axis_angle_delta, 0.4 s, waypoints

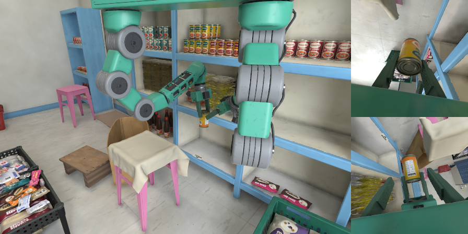R 291 -60 627, 37 67 -64, -87 49 0, 84. L 319 -4 606, -13 -23 -96, 87 -49 0, 52. Base. Camera -695 -247 1028, 85 35 -38, 37 -93 -1

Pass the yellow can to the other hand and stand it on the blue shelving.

right position: 3.6 7.1 -6.5; rotation: 0.90 -0.43 0.01 0.1
left position: 0.1 0.2 0.1; gripper: 4.0
base: 0.0 0.1 0.0
